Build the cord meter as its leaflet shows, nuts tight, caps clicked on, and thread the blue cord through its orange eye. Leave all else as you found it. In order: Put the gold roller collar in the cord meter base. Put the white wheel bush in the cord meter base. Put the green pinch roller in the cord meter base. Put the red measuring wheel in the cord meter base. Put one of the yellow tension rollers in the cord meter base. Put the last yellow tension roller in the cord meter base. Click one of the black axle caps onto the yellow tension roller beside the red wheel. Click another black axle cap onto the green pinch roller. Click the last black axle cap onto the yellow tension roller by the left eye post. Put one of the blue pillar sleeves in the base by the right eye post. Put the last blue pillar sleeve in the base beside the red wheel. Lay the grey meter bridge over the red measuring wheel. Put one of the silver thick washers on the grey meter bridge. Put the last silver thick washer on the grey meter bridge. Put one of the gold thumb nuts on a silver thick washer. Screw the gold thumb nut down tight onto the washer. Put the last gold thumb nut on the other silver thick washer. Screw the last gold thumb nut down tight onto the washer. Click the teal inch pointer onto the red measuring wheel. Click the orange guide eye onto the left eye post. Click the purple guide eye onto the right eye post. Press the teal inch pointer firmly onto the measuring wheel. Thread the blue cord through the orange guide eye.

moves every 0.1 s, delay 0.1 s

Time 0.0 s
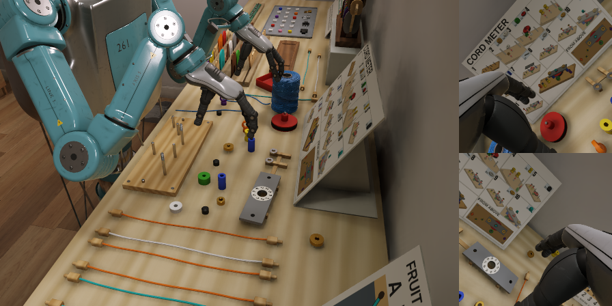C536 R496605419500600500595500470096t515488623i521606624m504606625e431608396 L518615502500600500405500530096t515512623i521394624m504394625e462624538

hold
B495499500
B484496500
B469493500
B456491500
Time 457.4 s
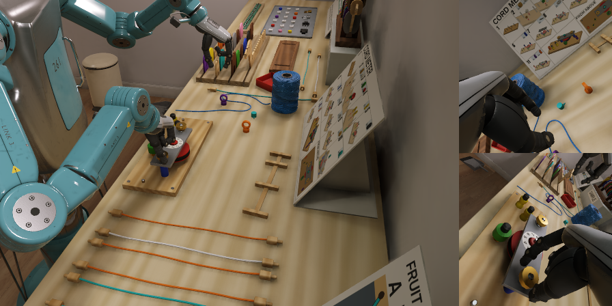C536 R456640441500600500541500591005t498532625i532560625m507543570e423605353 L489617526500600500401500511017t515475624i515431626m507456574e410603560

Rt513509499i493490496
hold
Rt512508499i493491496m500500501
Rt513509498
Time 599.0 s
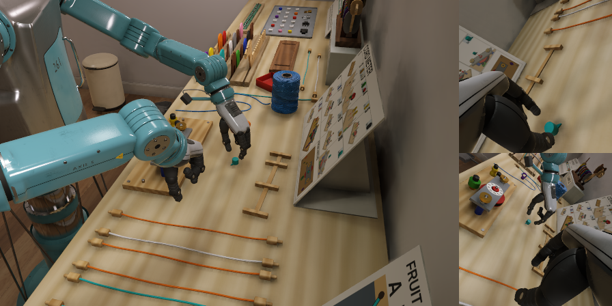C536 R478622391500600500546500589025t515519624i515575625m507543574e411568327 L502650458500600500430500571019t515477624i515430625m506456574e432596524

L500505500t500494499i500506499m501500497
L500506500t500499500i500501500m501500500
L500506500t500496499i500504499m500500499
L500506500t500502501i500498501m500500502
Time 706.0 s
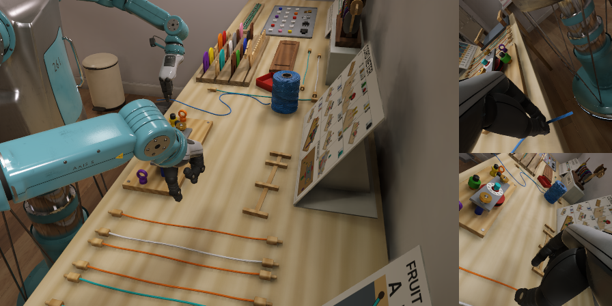C536 R478622391500600500546500589025t515519624i515575625m507543574e411567327 L447650535496600499506501600000t515460626i517446626m507455563e393576586

L506498501500486502500
L507498501500486502500
L507498501500486502500
L507499500499487502500
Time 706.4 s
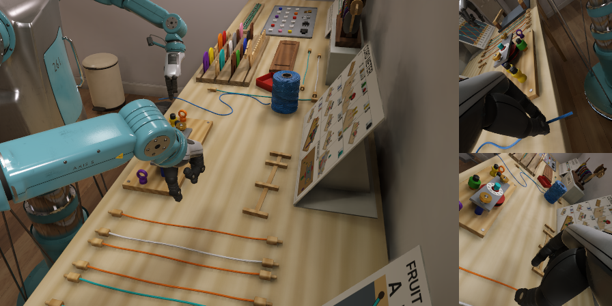C536 R478622391500600500546500589025t515519624i515575625m507543574e411567327 L449649536493600498488501599000t515460626i517446626m507455563e392575587

L507499500499487502500
L506499499499486502500
L506499498499486502500
L506500498499486501500
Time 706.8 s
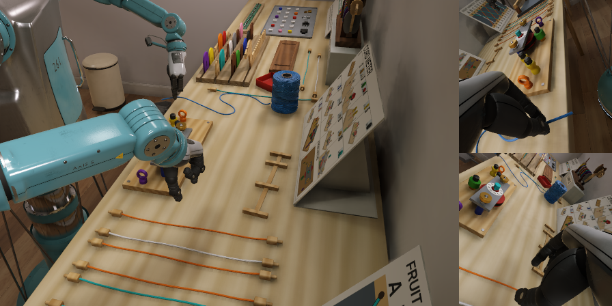C536 R478622391500600500546500589025t515519624i515575625m507543574e411567327 L452648536490599496468501595000t515460626i517446626m507455563e391575587

L506500499499486501500
L506499499499486502500
L506499498499486502500
L506499498499486501500
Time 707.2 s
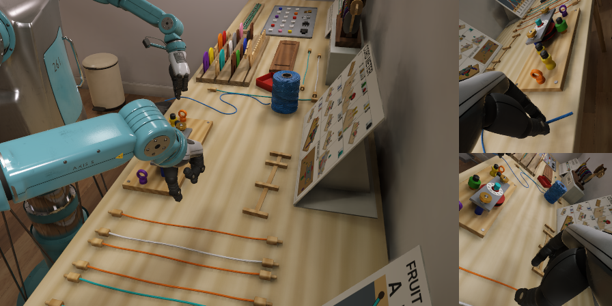C536 R478622391500600500546500589025t515519624i515575625m507543574e411567327 L455648535489599492447501585000t515460626i517446626m507455563e389574588

L506499499498487501500
L506499499498487502500
L506500498499486502500e501495501
L505500497499486502500
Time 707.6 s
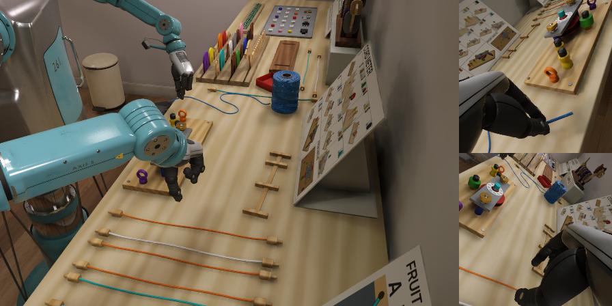C536 R478622391500600500546500589025t515519624i515575625m507543574e411567327 L457647535488598487431501572000t515460626i517446626m507455563e388574588

L505499497499486501500
L505499496499486501500
L505499496499486501500
L504500494498486501500
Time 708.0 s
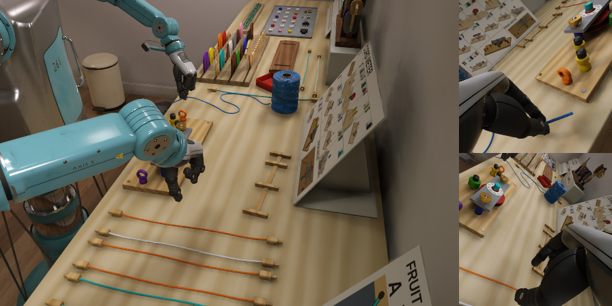C536 R478622391500600500546500589025t515519624i515575625m507543574e411567327 L460647533489598483417500556000t515460626i517446626m507455563e388573589

L503501494498486501500
L503501493499486500500
L503500493499486500500
L503500492498486501500
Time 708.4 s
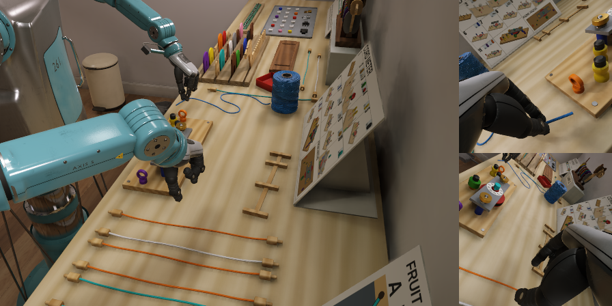C536 R478622391500600500546500589025t515519624i515575625m507543574e411567327 L461647530492598479408501538000t515460626i517446626m507455563e388574588

L503501492498486501500
L503501493498486500500
L503500493498486500500
L503500494499487500500
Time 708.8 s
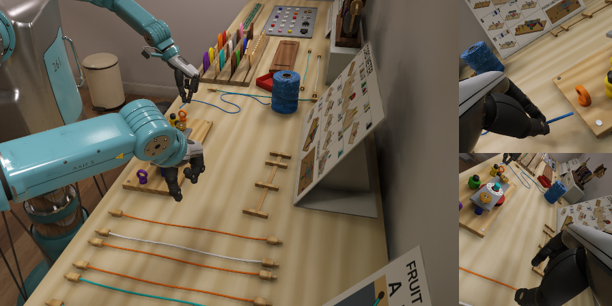C536 R478622391500600500546500589025t515519624i515575625m507543574e411567327 L463648527496597475402500519000t515460626i517446626m507455563e388577587

L503500495499489500500
L502501496499493500500
L501501497499495501500
L501500498
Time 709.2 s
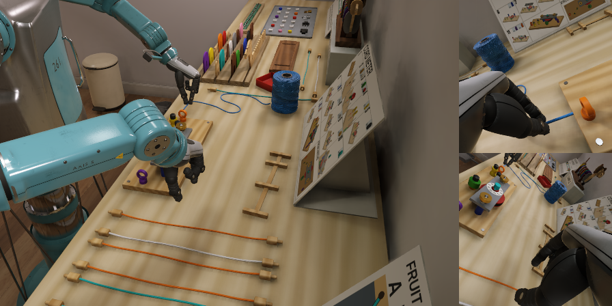C536 R478622391500600500546500589025t515519624i515575625m507543574e411567327 L464648525500596473400500503000t515460626i517446626m507455563e388581586

L501500499500499500500
L500500500
hold
hold
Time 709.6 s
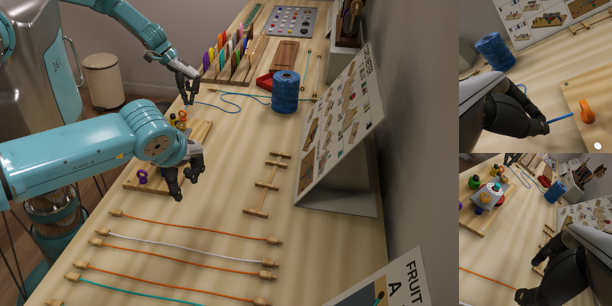C536 R478622391500600500546500589025t515519624i515575625m507543574e411567327 L464648524500596473400500500000t515460626i517446626m507455563e388582586

hold
L499500498
L499500497
L499500496
L499500495
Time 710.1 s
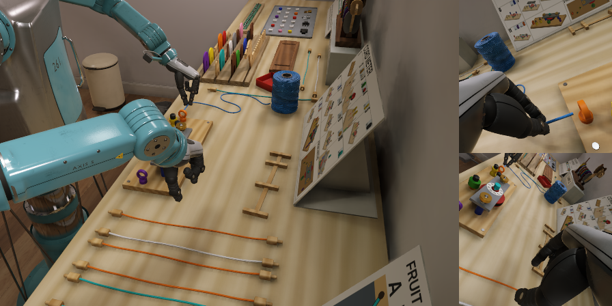C536 R478622391500600500546500589025t515519624i515575625m507543574e411567327 L464648524500596473400500500000t515460626i517446626m507455563e388582586

L499501494
L499501494
L498501494
L498500495
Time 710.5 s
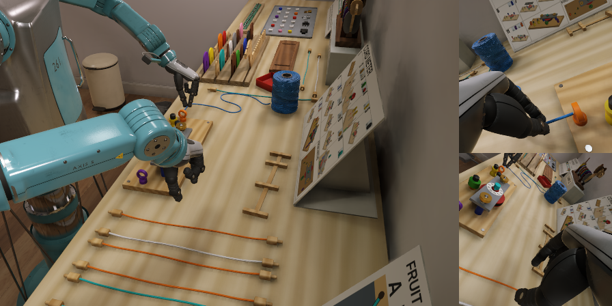C536 R478622391500600500546500589025t515519624i515575625m507543574e411567327 L464648521500596473400500500000t515460626i517446626m507455563e389583585

L499500495
L499500495
L499501495
L499501495
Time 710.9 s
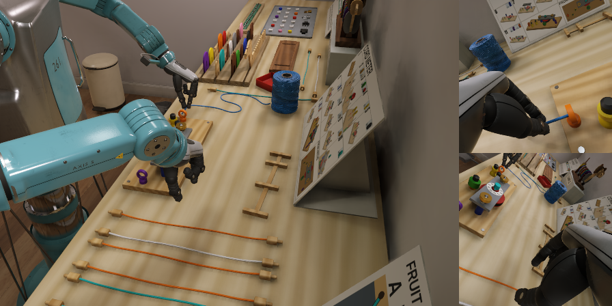C536 R478622391500600500546500589025t515519624i515575625m507543574e411567327 L463648519500596473400500500000t515460626i517446626m507455563e390584584

L499501494
L499501494e505500499
L499501495e504500499
L500500495
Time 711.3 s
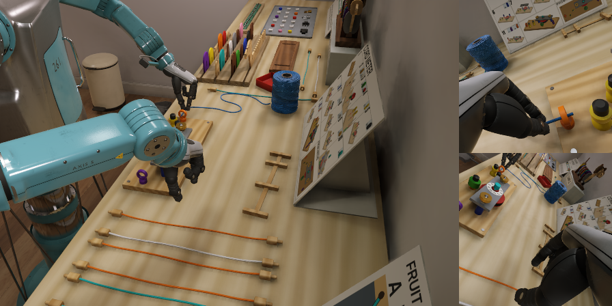C536 R478622391500600500546500589025t515519624i515575625m507543574e411567327 L463649517500596473400500500000t515460626i517446626m507455563e391585583

L499501495
L499501495
L499501495
L499501495
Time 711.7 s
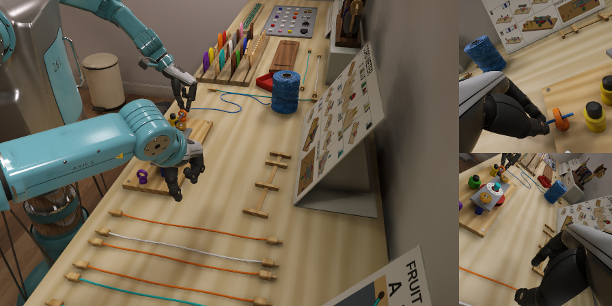C536 R478622391500600500546500589025t515519624i515575625m507543574e411567327 L462649514500596473400500500000t515460626i517446626m507455563e392586583

L499501496
L499501497
hold
hold
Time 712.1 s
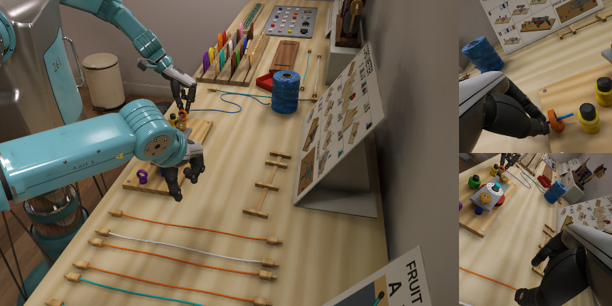C536 R478622391500600500546500589025t515519624i515575625m507543574e411567327 L462649513500596473400500501000t515460626i517446626m507455563e392587582

hold
L500501500
L500502500
Lt501491497i501508497m500500502
Lt500499498i499501499m500501507
Lt500504498i499496499m500501507
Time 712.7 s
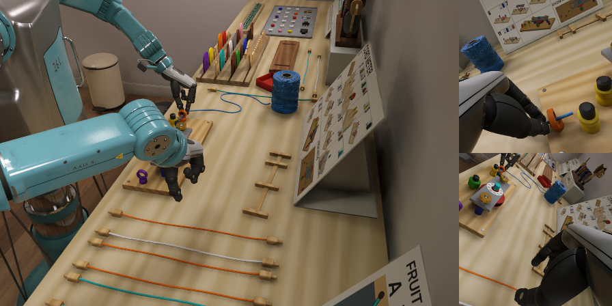C536 R478622391500600500546500589025t515519624i515575625m507543574e411567327 L462650513500596473400500500000t515460626i517446626m507455563e392588582

Lt500504499i499496499m500500506
Lt501504499i499495499m499500506
Lm500501503
Lt500501500i500499500m500500502
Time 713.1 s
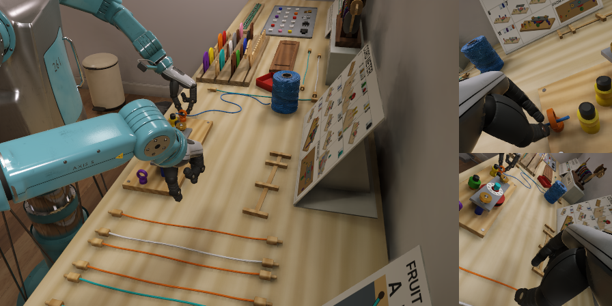C536 R478622391500600500546500589025t515519624i515575625m507543574e411567327 L462650513500596473400500500000t515464624i516443625m506456572e392588582

Lt500504501i500496501
hold
Lt500504500i499496500
Lt500505500i499495500
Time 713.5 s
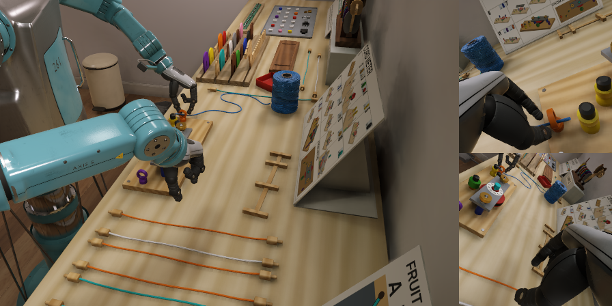C536 R478622391500600500546500589025t515519624i515575625m507543574e411567327 L462650513500596473400500500006t515468625i516438626m506456574e392588582

hold
hold
hold
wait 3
L501501500500502500500
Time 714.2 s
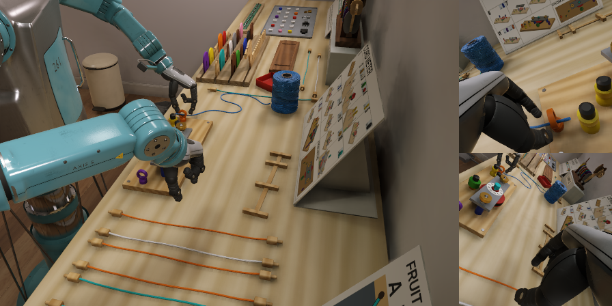C536 R478622391500600500546500589025t515519624i515575625m507543574e411567327 L462650513500596473400500500012t515472625i515434625m506456574e392588582

L502501501499504500500
L503500502498507501500t500499500i500501500
L503501504498509501500
L504501505497511501500t500498500i500502500
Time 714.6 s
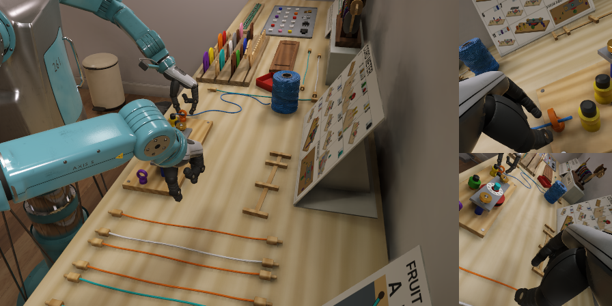C536 R478622391500600500546500589025t515519624i515575625m507543574e411567327 L463650513497596471400499508012t515472625i515435625m506456574e393586582

L505501505497512501500i500501500
L505501505497512501500
L505501505497512501500t500499500i500501500
L505501505496512502500
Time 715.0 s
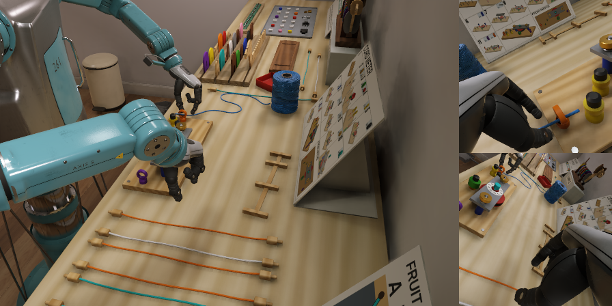C536 R478622391500600500546500589025t515519624i515575625m507543574e411567327 L464651515490594468403499525009t515470625i515436625m506456574e395582584

L505501504496512502500t500497499i500503499
L505501504497511501500t501493498i501507498m500500498
L504501505497511501500t500499500i500501500m499500500e509495497
L504501505497512501500m500500501e509499496
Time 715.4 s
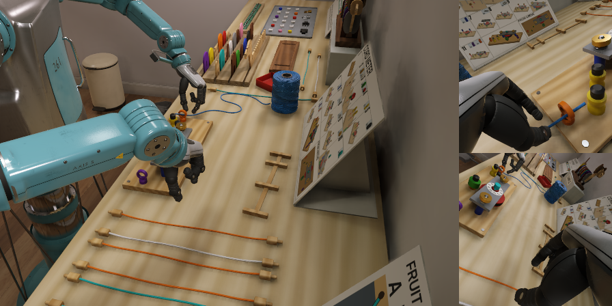C536 R478622391500600500546500589025t515519624i515575625m507543574e411567327 L466651517483593466409498541003t516466623i516441624m506456573e399578583

L505501504497513501500
L504502503497511501500
L503503502497509501500
L501504501498507501500
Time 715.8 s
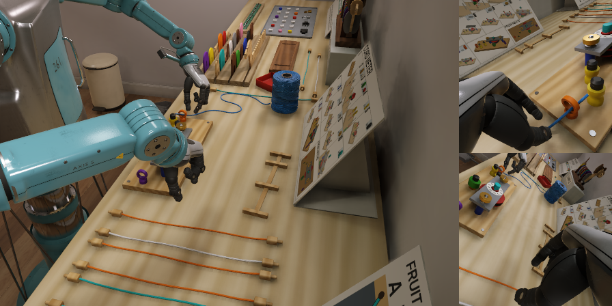C536 R478622391500600500546500589025t515519624i515575625m507543574e411567327 L468651519477591465416499555006t515468624i515438625m507456574e402580581

L500505499499504500500
L499506498
L498505498
L499505498
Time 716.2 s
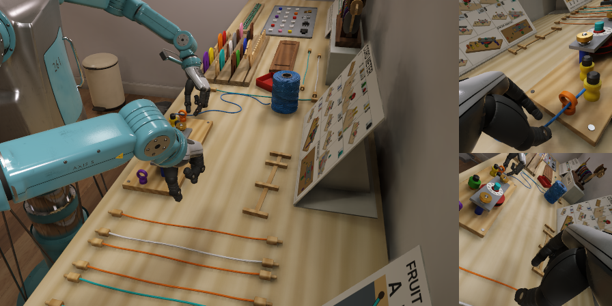C536 R478622391500600500546500589025t515519624i515575625m507543574e411567327 L467654518474590465420500560006t515468624i515438625m507456574e403582580

L499504499
L499503499
hold
hold
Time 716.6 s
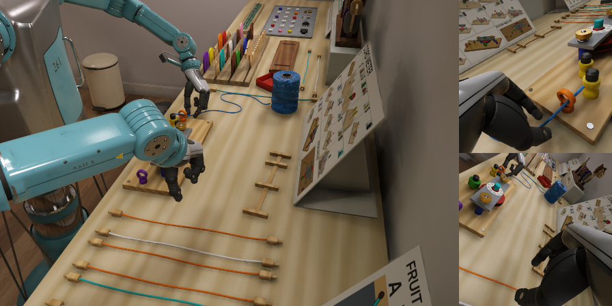C536 R478622391500600500546500589025t515519624i515575625m507543574e411567327 L467655518474590465420500560006t515468624i515438625m507456574e403583579

hold
L500501500
Lt500497500i500502500
Lt500495500i501504500
L500500499t500495500i501505500
Lt500495500i501505500
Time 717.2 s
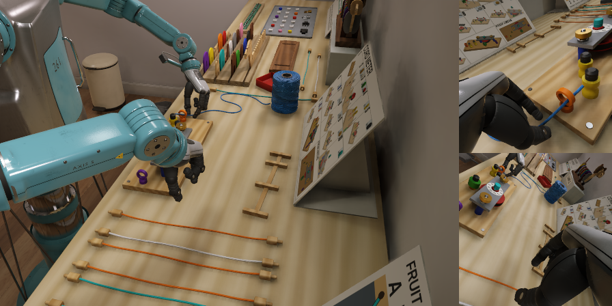C536 R478622391500600500546500589025t515519624i515575625m507543574e411567327 L467656518474590465420500560004t515467624i515439625m507456574e403583579

Lt500496500i500504500
Lt500496500i500505500
Lt500495500i500505500
Lt500494500i501506499
